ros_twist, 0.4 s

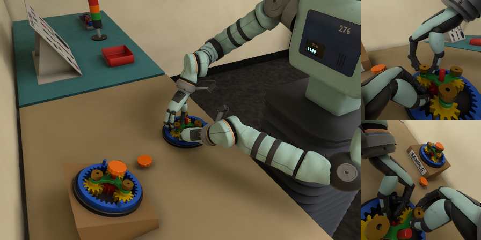R 452 -179 55, -1 0 -100, 94 34 -1, 23, tips 13 23 105, 18 58 106, 4 58 106. L 425 -149 17, -24 -65 -72, -93 36 -1, 0, tips 13 -31 104, 13 -49 105, 5 -37 62. Base. Camera 765 490 620, -35 -72 -60, -90 44 0

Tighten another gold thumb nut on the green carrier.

right_twist: {linear: {x: 0.001, y: -0.003, z: -0.002}, angular: {x: 0.00, y: 0.00, z: 2.07}}
right_gripper: {position: 0.036}
right_thumb: {thumb_x: -0.002, thumb_y: -0.018, thumb_z: 0.000}
right_index: {index_x: 0.000, index_y: 0.018, index_z: 0.001}
right_middle: {middle_x: 0.000, middle_y: 0.012, middle_z: 0.000}
left_twist: {linear: {x: 0.000, y: -0.001, z: 0.000}, angular: {x: 0.00, y: 0.00, z: 0.00}}
left_gripper: {position: 0.008}
left_thumb: {thumb_x: 0.003, thumb_y: 0.001, thumb_z: 0.002}
left_index: {index_x: 0.000, index_y: 0.003, index_z: 0.001}
left_middle: {middle_x: 0.000, middle_y: 0.000, middle_z: 0.000}
cmd_vel: {linear: {x: 0.000, y: 0.000}, angular: {z: 0.000}}
